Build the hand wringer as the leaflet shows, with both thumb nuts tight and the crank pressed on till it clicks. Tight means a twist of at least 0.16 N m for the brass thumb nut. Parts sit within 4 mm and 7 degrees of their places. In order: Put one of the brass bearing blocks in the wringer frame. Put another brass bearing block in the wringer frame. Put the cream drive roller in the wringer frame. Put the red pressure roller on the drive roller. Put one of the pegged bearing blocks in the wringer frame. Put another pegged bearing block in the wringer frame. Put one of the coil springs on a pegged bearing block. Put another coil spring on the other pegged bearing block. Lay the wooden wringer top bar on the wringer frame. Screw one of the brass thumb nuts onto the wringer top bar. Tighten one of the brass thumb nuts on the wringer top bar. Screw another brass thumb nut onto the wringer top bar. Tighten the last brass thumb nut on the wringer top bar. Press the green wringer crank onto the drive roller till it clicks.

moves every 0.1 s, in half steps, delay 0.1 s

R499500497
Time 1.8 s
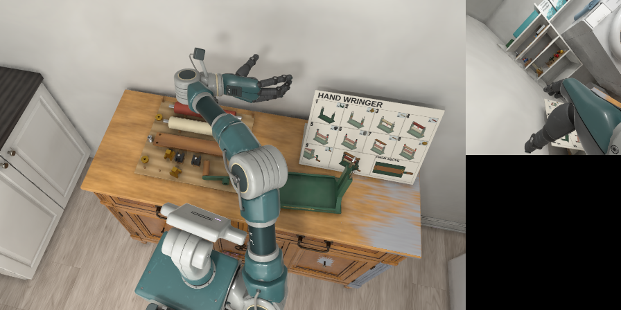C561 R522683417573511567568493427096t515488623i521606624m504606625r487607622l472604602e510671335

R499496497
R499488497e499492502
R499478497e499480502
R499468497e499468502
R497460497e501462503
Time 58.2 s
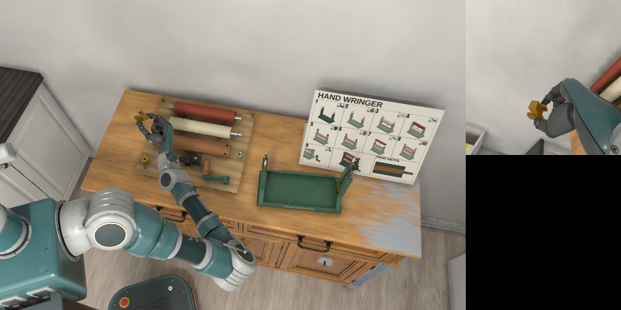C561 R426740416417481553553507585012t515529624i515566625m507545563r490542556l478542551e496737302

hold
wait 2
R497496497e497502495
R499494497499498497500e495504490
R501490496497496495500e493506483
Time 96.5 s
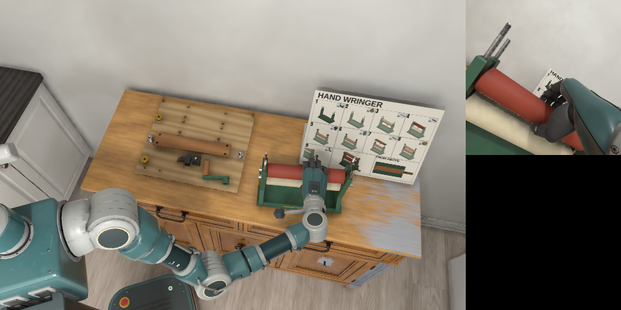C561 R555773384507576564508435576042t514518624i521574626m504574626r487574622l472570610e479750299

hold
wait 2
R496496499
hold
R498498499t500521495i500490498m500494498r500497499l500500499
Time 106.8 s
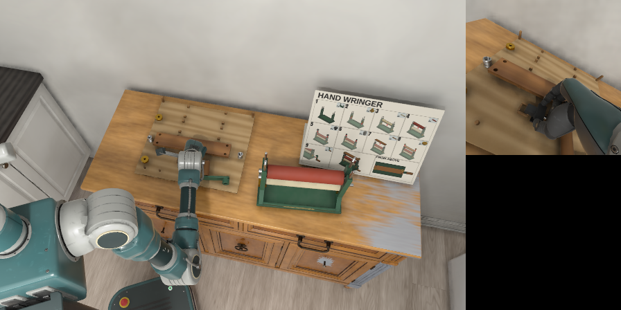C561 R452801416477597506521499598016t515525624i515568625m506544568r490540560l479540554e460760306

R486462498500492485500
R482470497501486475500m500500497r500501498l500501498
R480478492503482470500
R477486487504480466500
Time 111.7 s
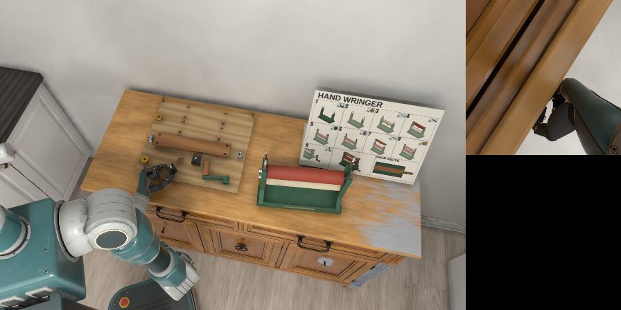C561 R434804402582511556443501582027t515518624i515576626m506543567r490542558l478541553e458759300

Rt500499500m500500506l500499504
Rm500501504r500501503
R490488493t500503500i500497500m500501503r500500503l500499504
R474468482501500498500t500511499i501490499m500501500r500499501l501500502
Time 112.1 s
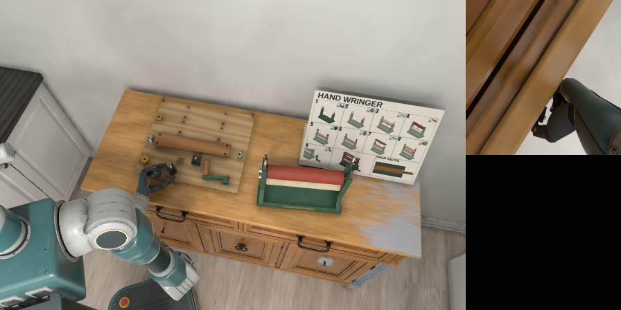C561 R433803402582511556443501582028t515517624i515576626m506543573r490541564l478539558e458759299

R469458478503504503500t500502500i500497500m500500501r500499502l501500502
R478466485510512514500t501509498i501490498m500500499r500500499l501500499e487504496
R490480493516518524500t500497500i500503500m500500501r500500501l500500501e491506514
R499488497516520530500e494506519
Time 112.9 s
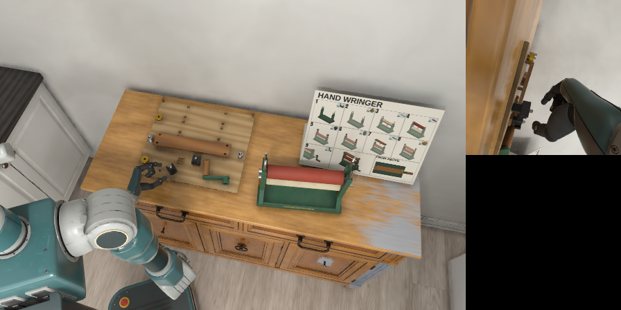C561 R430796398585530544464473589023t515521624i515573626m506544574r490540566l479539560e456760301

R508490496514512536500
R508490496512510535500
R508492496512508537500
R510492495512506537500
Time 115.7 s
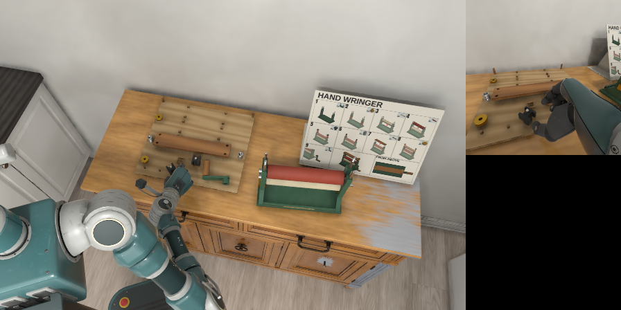C561 R443792395467576556572481567023t515520624i515573626m506544574r490540566l479539560e476744277

R506506502495520530500e496504501
R501510504494520525500
R498510506495516517500
hold
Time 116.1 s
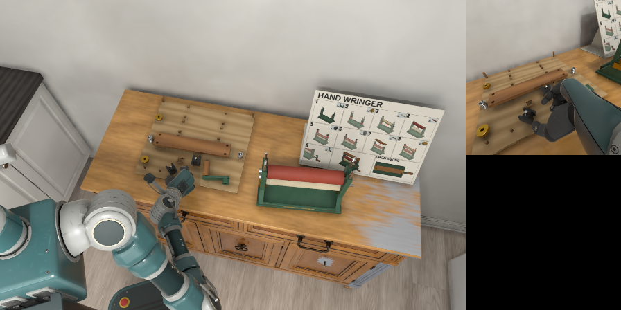C561 R444793395461571559582498557023t515520624i515573626m506544574r490540566l479539560e474745277

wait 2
R498500499500500500500
hold
R497500501
hold
R497502501
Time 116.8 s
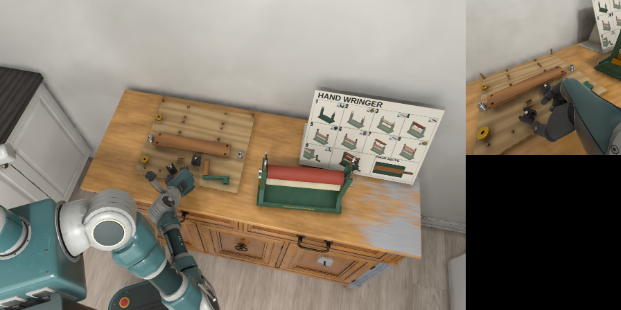C561 R444793396461571559583499556023t515520624i515573626m506544574r490540566l479539560e473746277

hold
hold
hold
R491510508498502499500
R486524517496504499500
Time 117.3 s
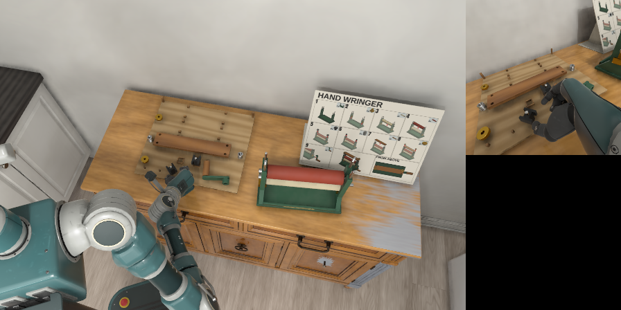C561 R444793396461571559583499556023t515520624i515573626m506544574r490540566l479539560e473746278

R482534526497504501500
R481536528497504501500
R482530524
R486522519
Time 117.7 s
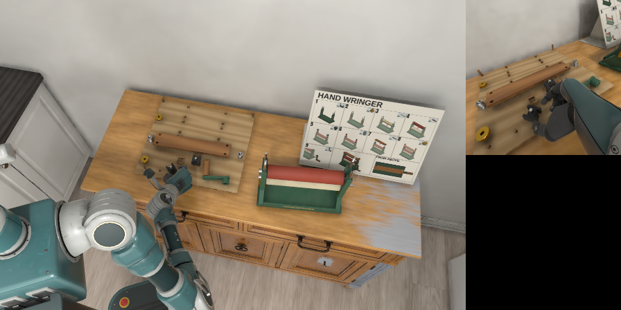C561 R441800401462572558584500554023t515520624i515573626m506544574r490540566l479539560e467752283

R491512510
hold
hold
hold
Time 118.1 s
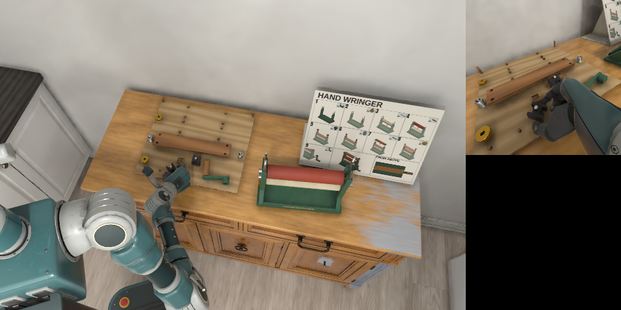C561 R439802403462572558584501554023t515520624i515573626m506544574r490540566l479539560e465753284

hold
Rt500502501i500497500
Rt500504501i500494500
Rt500505500
Rt500506500i500494500
Rt500506500i500494500
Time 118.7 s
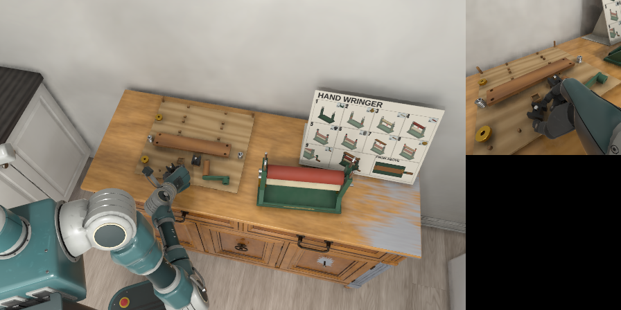C561 R439802403462572558584501554016t515525625i515568626m506544574r490540566l479539560e465753284

Rt500501500i500498500
Rt500508497i501491497m500500499r500500499l500500499
Rt501516495i502483494m500500497r500500497l501500497
Rt502522493i503479492
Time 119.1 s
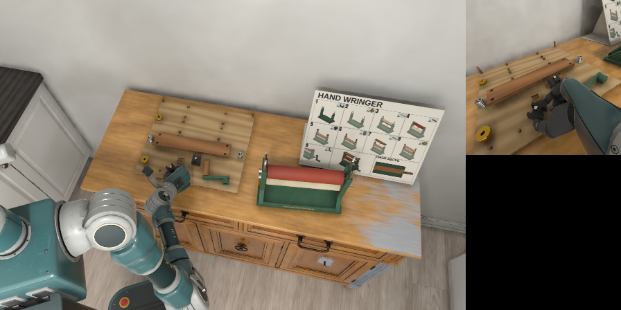C561 R439802403462572558584501554013t515526624i515565625m507544573r490540565l479539559e465753284

Ri503480493m500500497r500500497l501501497
Rt502522493m500500497r500500497l501500498
R498498499m500500497l500500498
R498494499m500500497r500500497l500500498e511496504
R500484500
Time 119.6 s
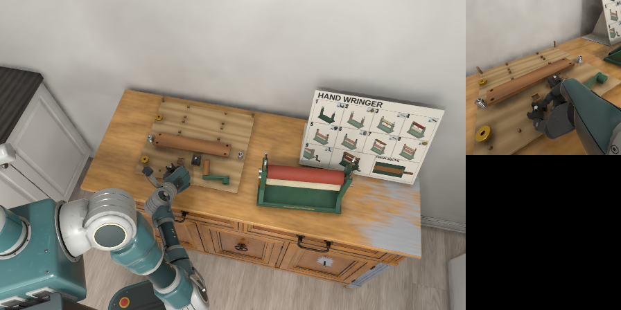C561 R439802403462572558584501554013t515527624i515565625m507544568r490540560l479540555e466753285

R501470498501502498500m500500497r500501497l500501498
R515454500497510497500
R535438502493522496500m500500497r500501498l500501498
R561430504492532493500e502504513
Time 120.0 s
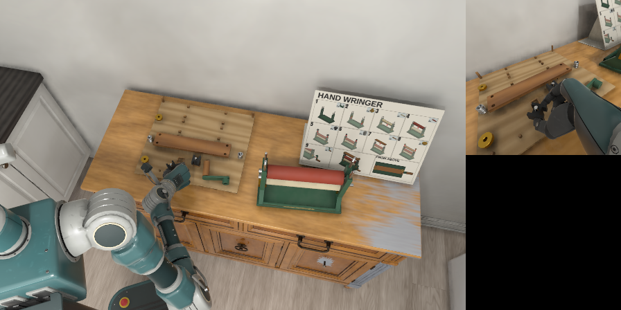C561 R443794403468574559588500548013t515527624i515565625m507544565r490541557l479541552e467752285

R579428503492536493500e504504516
R590430501492536491500m500501499r499501499l500501499e509502518
R593432497494534492500e512500516
R595432492495532494500e517498514
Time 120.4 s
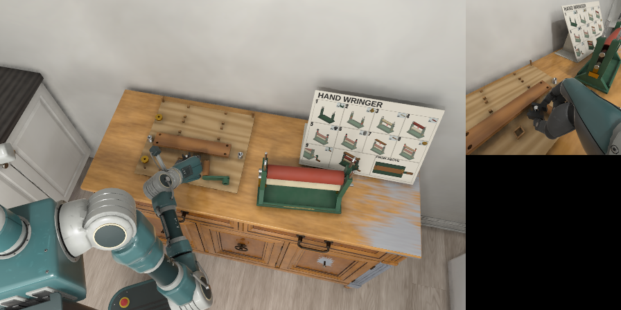C561 R461780403486578561597498526013t515527624i515565625m507545563r490542556l478542551e468753288

R595432490497528495500e521494513
R595430485499526496500e526490510
R591430482501524496500e527488506
R590428480503522497500e530484503
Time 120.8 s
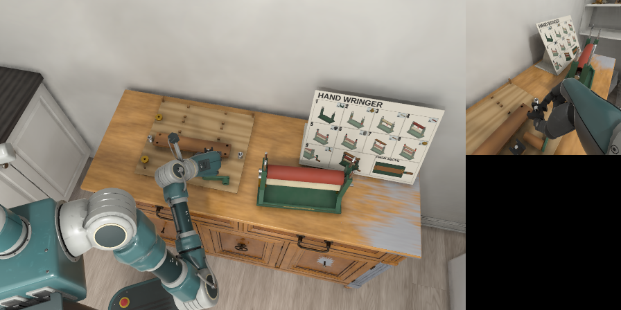C561 R480766400498579562600496508013t515527624i515565625m507545563r490542556l478542551e473751289

R589428477503518499500
R588428473504516499500
R587426470506514500500
R585426468506512500500e531476487
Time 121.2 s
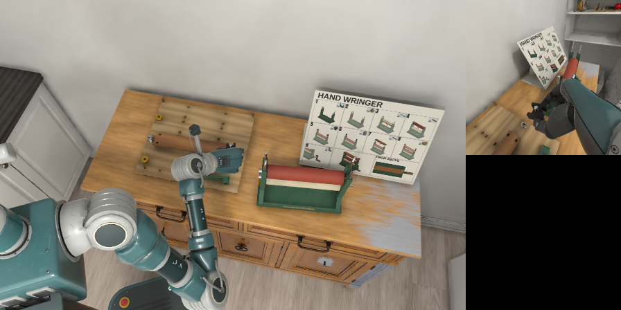C561 R499752395506577564600496496013t515527624i515565625m507545563r490542556l478542551e478747288

R584424465508510502500e532472485
R585430463509508505500e525474479
R584442459509508505500e513478473
R566482464508504502500
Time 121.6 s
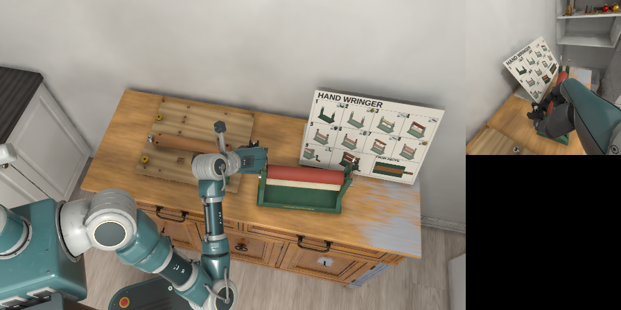C561 R517738388507573567600499491013t515527624i515565625m507545563r490542556l478542551e483742284

R536544480506502502500
R508584494e454518471
R496584501500502500500e460518481
R496556501
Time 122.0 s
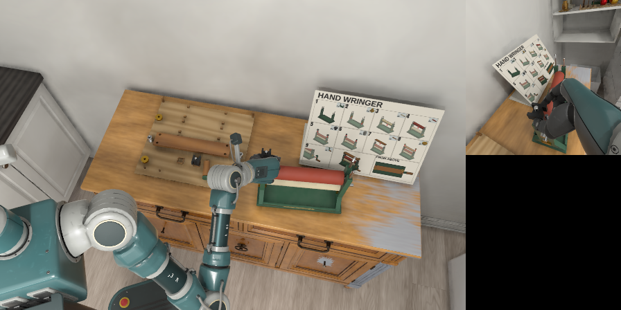C561 R521750385507572569599501490013t515527624i515565625m507545563r490542556l478542551e476744278

R497526501
R497506501
hold
hold
R498504499503500499500
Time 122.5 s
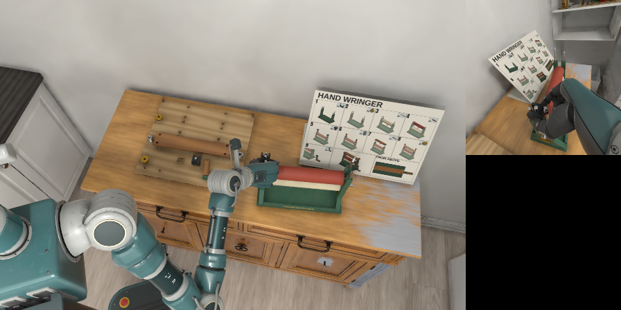C561 R521753386507572569599500489013t515527624i515565625m507545563r490542556l478542551e474745277

R498508499506500500500
R498512499
R497512501
R497514501
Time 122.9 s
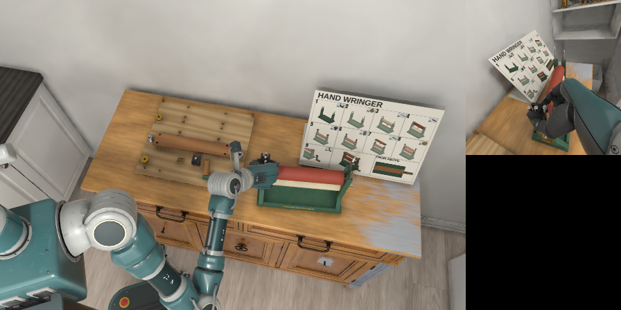C561 R521755386507570571599501489013t515527624i515565625m507545563r490542556l478542551e472746277

R497518501
R498520499
R498522499
R498518499
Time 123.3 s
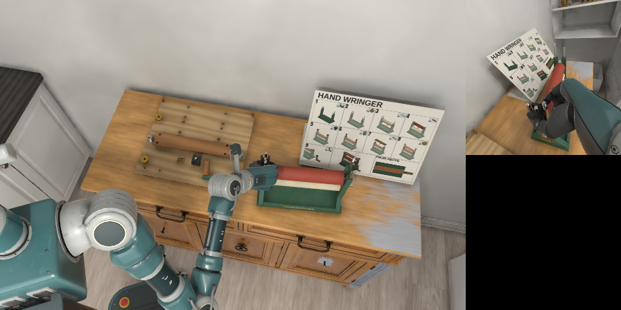C561 R521759386507570571599501489013t515527624i515565625m507545563r490542556l478542551e470747276

R498516499
R498514499e501498496
R498516499
R498516499
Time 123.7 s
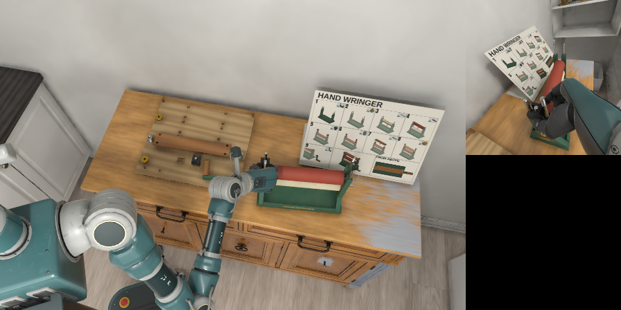C561 R521762386507570571599501489013t515527624i515565625m507545563r490542556l478542551e469747276

R498514499
R497508501
hold
hold
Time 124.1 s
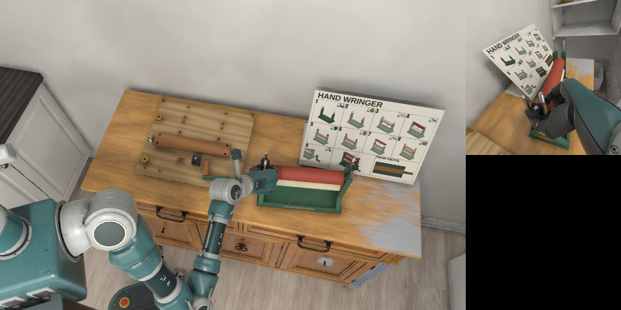C561 R521765386507570571599501489013t515527624i515565625m507545563r490542556l478542551e468748276

hold
Rt501511497i502490497
Rt501500500i500499500
Rt500499500i500501500
Rt500499500i500501500
Rt500498500i500502500
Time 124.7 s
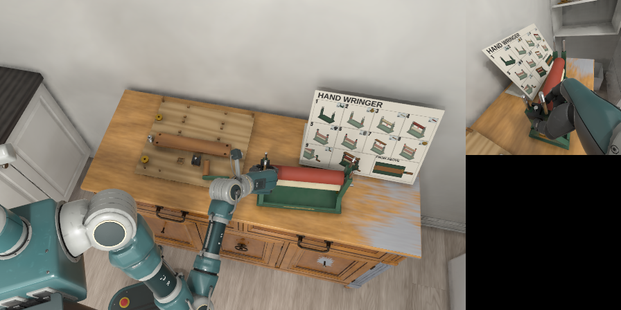C561 R522765386507570571599501489016t515525624i515567625m507545563r490542556l478542551e468748276

Rt500498500i500502500
Rt500495500i500505500m500499504r500500503l501498502
Rt500497500m500499506r500499504l500499503
Rm500500506r501497505l501498506
